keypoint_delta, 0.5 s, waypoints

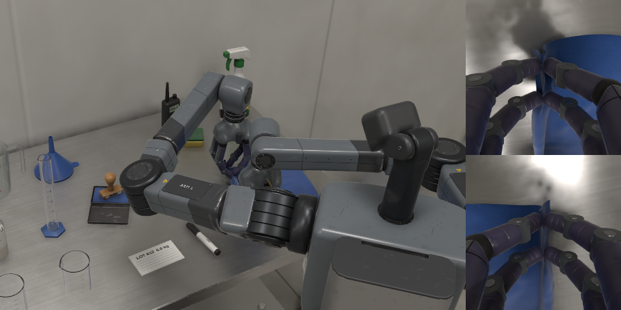R 154 1280 1404, 1 100 0, -94 1 -34, 0, tips 22 -9 177, 22 10 177, -22 8 178, -22 -10 177. L 80 1282 1608, -1 100 0, 94 1 34, 0, tips 22 8 177, 22 -11 176, -22 -10 177, -22 9 177. Camera 1332, 4 61 79, 100 -7 0

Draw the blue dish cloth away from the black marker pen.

R512497504t500510496i500485494m500485494r500516493 L511495505t500489495i500514494m500515493r500485493
